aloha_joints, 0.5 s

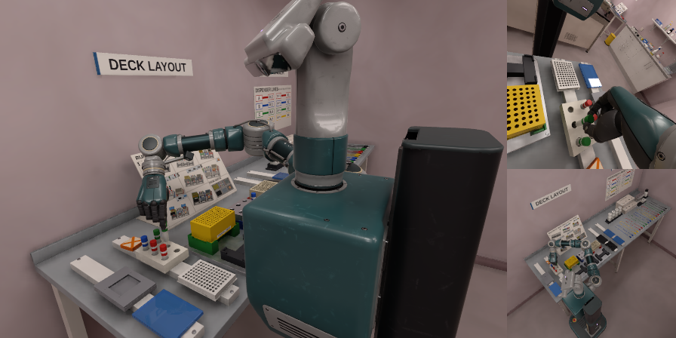R joints 102 32 -103 76 139 -88 -93, 520 -63 124, 0 0 -100, -69 72 0, 4, tips 15 33 124, 16 60 125, 7 44 68, -10 40 60, -21 40 55. Torso joints 597. Base. Camera -66 356 489, 52 -80 -30, -84 -54 -4
[1.786, 0.558, -1.795, 1.334, 2.418, -1.534, -1.621, 0.04, 0.015, 0.033, 0.124, 0.016, 0.060, 0.125, 0.007, 0.044, 0.068, -0.010, 0.040, 0.060, -0.021, 0.040, 0.055, 0.597, 0.000, 0.000, 0.000]

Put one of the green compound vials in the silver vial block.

[1.793, 0.556, -1.788, 1.328, 2.422, -1.548, -1.615, 0.00, 0.017, 0.047, 0.120, 0.017, 0.047, 0.121, 0.007, 0.044, 0.063, -0.010, 0.042, 0.056, -0.021, 0.041, 0.052, 0.597, 0.000, 0.000, 0.000]
